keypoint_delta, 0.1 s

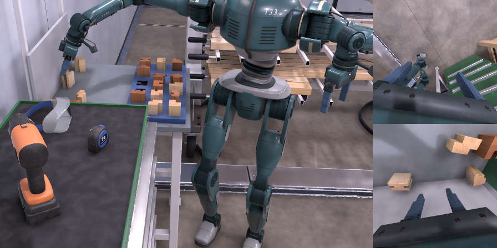R -469 699 1545, -39 92 -6, 16 0 -99, 54. L 489 592 1136, 0 100 0, -71 0 -71, 110. Base. Camera 825, 2 52 85, 100 -4 0

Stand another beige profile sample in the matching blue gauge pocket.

R494507452495498496500498497 L500500500 B500500500
